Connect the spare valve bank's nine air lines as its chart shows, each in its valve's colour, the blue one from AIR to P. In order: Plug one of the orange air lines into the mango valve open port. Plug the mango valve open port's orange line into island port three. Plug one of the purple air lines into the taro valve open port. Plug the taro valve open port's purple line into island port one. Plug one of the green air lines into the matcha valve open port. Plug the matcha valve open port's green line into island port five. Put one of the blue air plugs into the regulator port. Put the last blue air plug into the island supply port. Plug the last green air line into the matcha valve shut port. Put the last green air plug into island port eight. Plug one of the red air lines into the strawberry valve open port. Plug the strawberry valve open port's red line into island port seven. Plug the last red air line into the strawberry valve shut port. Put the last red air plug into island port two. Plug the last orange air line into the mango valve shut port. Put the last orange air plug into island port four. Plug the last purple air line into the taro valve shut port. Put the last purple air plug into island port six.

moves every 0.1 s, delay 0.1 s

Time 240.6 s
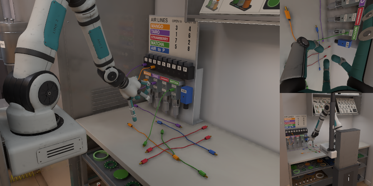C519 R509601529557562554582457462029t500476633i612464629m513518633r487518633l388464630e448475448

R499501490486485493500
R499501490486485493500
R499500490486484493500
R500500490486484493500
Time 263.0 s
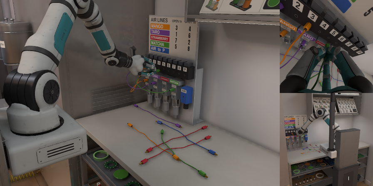C519 R522579575580537546539525412005t500488648i510497647m505508647r494508647l492496646e448489471

R500498498r504494496
hold
Rr503495497
hold
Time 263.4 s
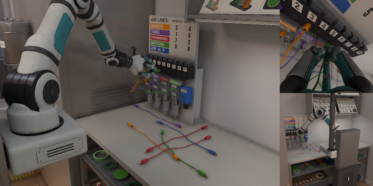C519 R522579575580537547540525412006t500488649i510497647m505508647r494509647l492496646e448490471

hold
hold
hold
R502500500502499497500
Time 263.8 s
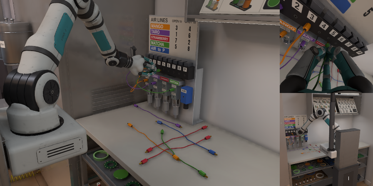C519 R522579575580537547540525412006t500488649i510497647m505508647r494509647l492496646e448490471

R505501501504497495500
R506503501505496494500
R505502501504497494500
R504501502503498496500
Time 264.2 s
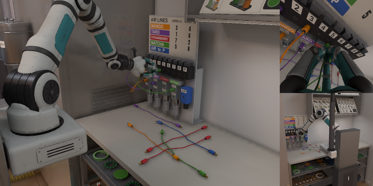C519 R524580576581530551544527414006t500488649i510497647m505508647r494509647l492496646e450491473

R503499502
R503499500
R503498500
R504498502
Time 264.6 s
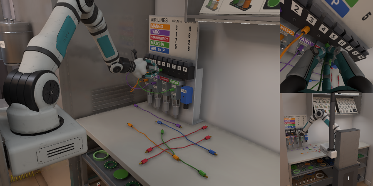C519 R525580577581525553547528416006t500488649i510497647m505508647r494509647l492496646e451493474

R505499502
R504499501r504493496
Rr507489492
Rr509485489
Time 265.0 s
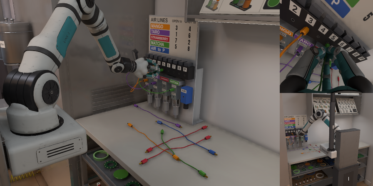C519 R527580578581525553547527416006t500488649i510497647m505508647r494509647l492496646e452494475

hold
Rr508487491
Rr507489492
Rr505491495
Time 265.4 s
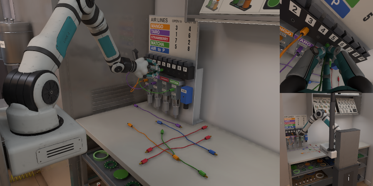C519 R527580578581525553547527416005t500488649i510497647m505508647r495508647l492496646e452494475

R504498501r505492495
R506498503499500501500
R507499504m497495497r506490494
R508498504i491503495m495491494r508486490
R510498505500501501500i486504492r509485489
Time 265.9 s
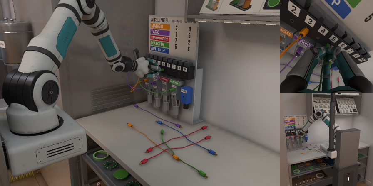C519 R528580579581527553547527416005t500488649i510497647m505508647r494508647l492496646e452494475

R512499506i485505490m497494496
Ri487506492m498495497
Ri485507490
Ri485508489m498495498r510486489
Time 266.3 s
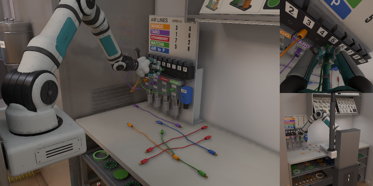C519 R529580580581528552546527415005t500488649i509496647m504508646r494508647l491496646e453495476

hold
Ri485509489
R505500501r510486489
R502500499
R499500497
R497500495
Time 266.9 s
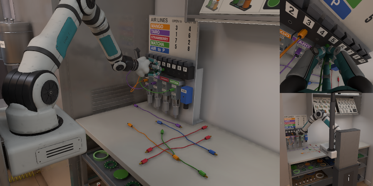C519 R529580580581527552546527415006t500488649i509497646m505508647r494508647l491496646e453495476

R497500496i492503496m497495497r504496497
Ri488504493
R498499497i486504492r504495497
Ri492503495
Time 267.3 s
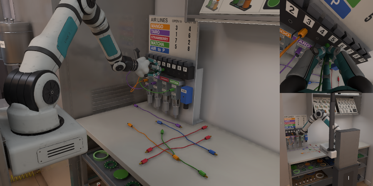C519 R528580579581527552546527415006t500488649i509497647m506509647r493509647l491496646e452494475

Rt500497498i506498500m505506500r497505500l495499500
Rt500489499i508498501m506506501r496507501l492498501
Rt500489499i508498501m506506501r496507501l492498501
Rt500488498i508498500m505507500r495507500l492498500
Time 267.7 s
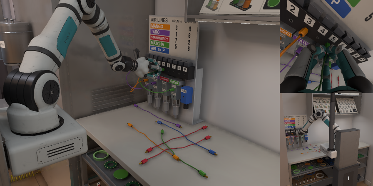C519 R528580579581527552546527415021t500479647i514495647m510514648r490514648l485495647e452494475

Rt500485499i508497500m505507500r495507500l492498500
Ri508497500m505507500r495507500l492498500
Ri508497499m505507499r495507499l492498499
Rt500497500i509497499m505507499r495507499l491497500
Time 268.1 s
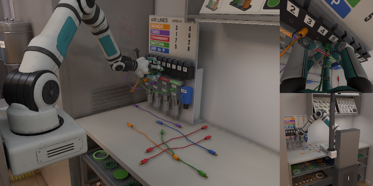C519 R528580579581528552546527415042t500465646i522493646m515521648r485521648l478493646e452494475

Ri510497500m506507499r494508499l490497500
Ri509497501m504506500l491497501
Ri506498501
Rm501502500
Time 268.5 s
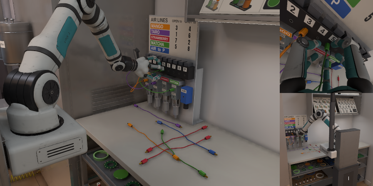C519 R528580579581528552546527415056t500463646i533489646m521528647r479529646l467490646e452494475

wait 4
R500498498
hold
hold
hold
R493496494
R488494490
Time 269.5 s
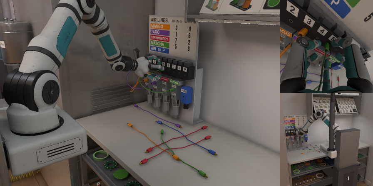C519 R528580579581528552546527415057t500463646i534489646m521530647r478530646l465489647e452494475

R486493489
R485495489
R478497484
R472498479
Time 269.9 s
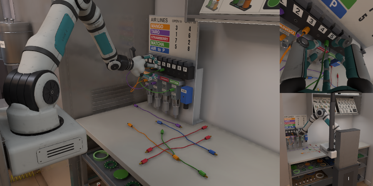C519 R522578575581527552546527415057t500463646i534489646m521530647r478530646l465489647e449490472

R470498476500500500500
R469499476
R469499477
R470499478
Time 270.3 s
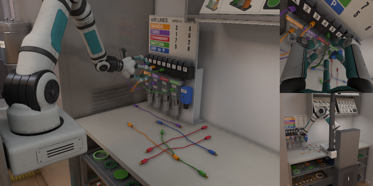C519 R509578566580528553546527415057t500463646i534489646m521530647r478530646l465489647e443484466

R475499480
R481499485
R490499491
hold
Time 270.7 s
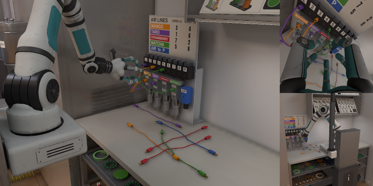C519 R498578558581527553546527415057t500463646i534489646m521530647r478530646l465489647e438481462

hold
hold
R497502495504504504500t500494498i533489504m503505498r497505498l468489504
R494505492508508509500t500498494i578475483m501502494r499502494l422474482
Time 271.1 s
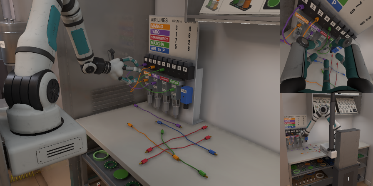C519 R497578557581528552546527415057t500463646i534489646m521530647r478530646l465489647e438480462

R490508489512513514500t500503491i571477480m499498491r501498491
R488510486516517518500t500508489m496494489r504494489
R488512486517519518500t500510492m495492492r505492492
R490512488517520518500t500508496m494492496r506492496
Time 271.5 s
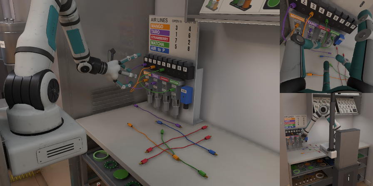C519 R494582553583536543522549416053t500465637i608465633m520528637r480528637l392465633e435480462

R492513491518521517500t500506499m494492499r506492499
R494514494518522516500m496495499r504495499
R496515496517523515500t500503499m498497499
R497516497517523514500t500497501
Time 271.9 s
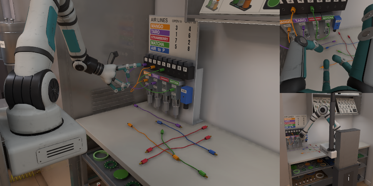C519 R490588549583548528482571432033t500474633i612463629m514519633r486519633l388463629e434482464

R498516499517524513500t500500498i499500502m498497498r502497498l501501501
R500516500516524512500t500502500i501500500m500499500r500499500l499500500
R501516501516524512500t500503499m499499500r500499500
R501516502517525511500t500507497i498501502m497496498r503496498l503501503
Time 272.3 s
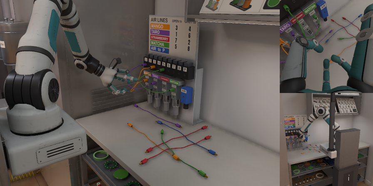C519 R489596548580559512447578465029t500474632i613463629m512517632r487517632l387463629e434486470

R501516503516526511500t500501501i500500499m500501501r500501501l501500501
R501516503515526511500t500501500i500499500m500500499r501500500
R502516503515526510500t500499502i501499499m502502501r499502501
R502516503515526509500r499501501
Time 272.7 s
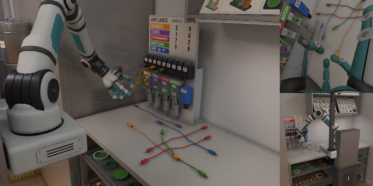C519 R489604550570571498429570508026t500478632i612464630m512516632r488516632l388463629e437491476

R502516503514527509500
R502516503514527509500
R503516503513527509500
R504516503512528509500
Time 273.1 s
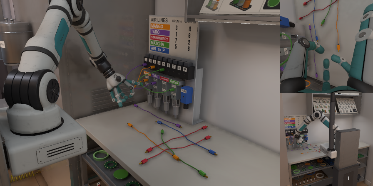C519 R490612551557581488433554551027t500478633i613463629m513517632r487517633l387463629e441497480

R505516503512529508500
R506515503512529508500
R508514502511529508500
R511514502510529508500
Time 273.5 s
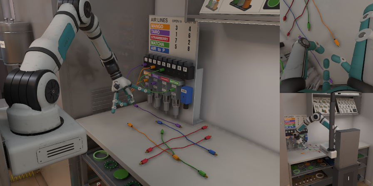C519 R492620553539590482458535584028t500478633i613463629m513517632r487517633l387463629e448503484

R515514503509529507500
R519513503509529507500
R525511503510529506500
R533509503510530506500
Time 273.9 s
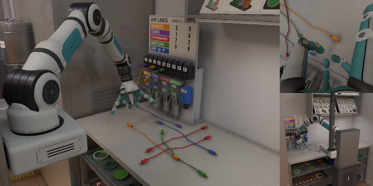C519 R497627555521596482497519598028t500478633i613463629m513517632r487517633l387463629e456510486

R544507504510530505500
R551506504510529505500
R550505503510526504500
R544504503509523503500
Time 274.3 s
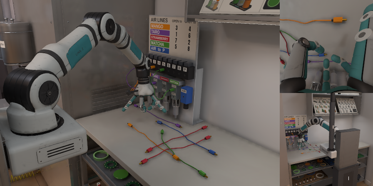C519 R515631558506599490541507591028t500478633i613463629m513517632r487517633l387463629e469518485

R534502502507518502500
R525501501505513502500
R514500500503507501500
hold
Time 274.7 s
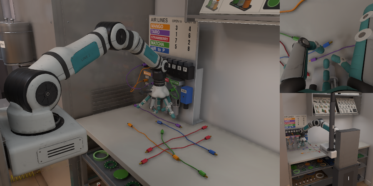C519 R531632560501600500565500576028t500478633i613463629m513517632r487517633l387463629e478526484

hold
hold
R500513498
R499528498500500501500
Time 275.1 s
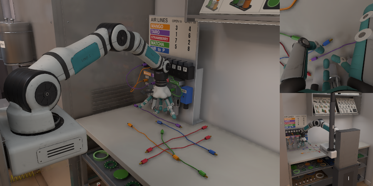C519 R532633560501600501567499575028t500478633i613463629m513517632r487517633l387463629e479526483

R499536498500501501500
R499533499
R498523498
R499511499
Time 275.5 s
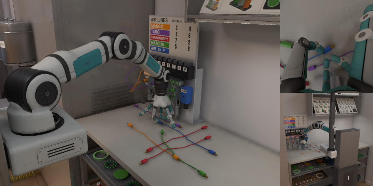C519 R532647560500600500567499574028t500478633i613463629m513517632r487517633l387463629e480536485

R499504499
hold
hold
Rt500502500m499499500r501499500
Rt500505500m497497500r503496500
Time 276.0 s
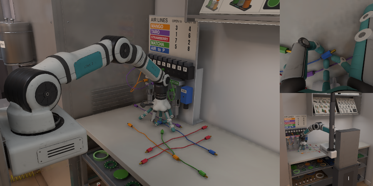C519 R532650560500600501567499574027t500478633i613463629m513517632r487517633l387463629e480538486

Rt500505500
Rt500505500m497496500r503496500
Rt500505500m497496500r503496500
Rt500501500m497496500r502498500
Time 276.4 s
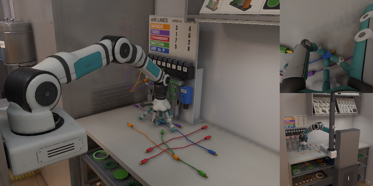C519 R532650560500600501567499574017t500484633i613463629m510514633r490513633l387463629e480538486

Rt500503497m498497498r502497497
Rt500511491i498501502m494492492r506491492l503501502
Rt500518484i495502505m491487486r510486486l506502505
Rt500519484i493503507m491486486r510485486l506502505
R500498498i493503506m493486489l506502505
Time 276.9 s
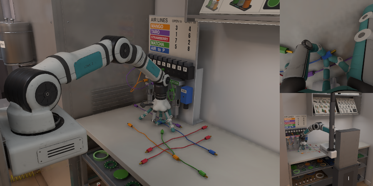C519 R532650560500600501567499574012t500486631i611464631m506512630r493512631l391464632e480538486

R500495498i493502506l506502505
R499492498500502500500i494502505m493485487r507484486l506502505
R495490496500507500500l506502504
R490490494500512500500i497501502l506502504
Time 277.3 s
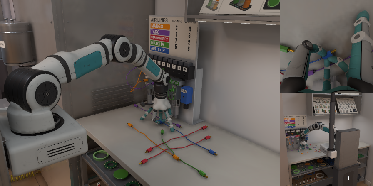C519 R532649560500600501568499573011t500487631i603467638m506512631r494512631l397466637e480537486

R488490493500515500500l506502504
R488490493500515500500t500516486m494484487l506502504
R488490494500515500500
R489492494500514500500
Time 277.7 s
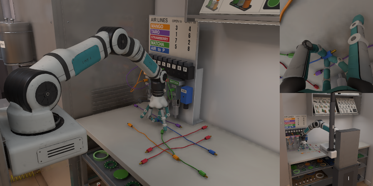C519 R527645557500600500582499558011t500487631i597469642m506512631r494512631l404468642e478529485

R493495495500509500500
R498497497r506483486
hold
hold
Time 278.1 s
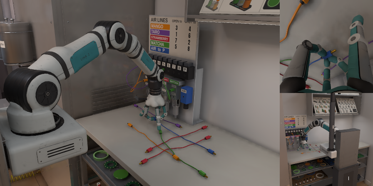C519 R524643556501600500589499546011t500487631i597469642m506512631r494512631l406469644e477525484

Rl501501500
Ri501500499l510503504
Ri486504507l519506508
Ri487504507l519506507
Ri493502504l519506505
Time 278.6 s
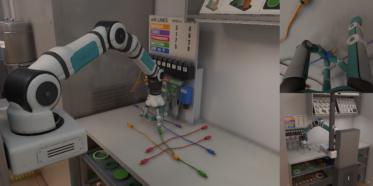C519 R524643556500600500589499546011t500487631i591470645m506512631r494512632l416472648e477525484

Rl519507504
Ri499500500l519507503
Ri497501501l520507502
Ri495502502l520506500
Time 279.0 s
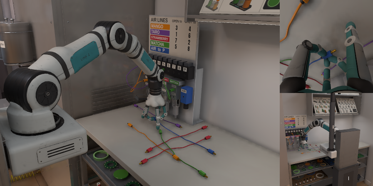C519 R524643556501600500589499546011t500487631i583473650m506512631r494512632l438480653e477525484

Ri494502502l520506499
hold
hold
Ri507498496r499498498l499500498
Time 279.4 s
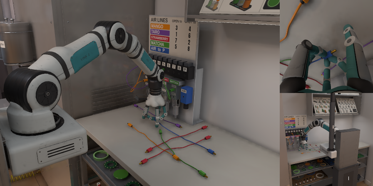C519 R524643556500600500589499546009t500490629i576475652m506513632r494512632l460487653e477525484

Rt500512489i498501500r495506499l515505497
Rt500512490i493502501r493508503l514504498
Rt500511491i489504502m494483485r488511508l512504499
Rt500510491i491503501r492508506l512504497
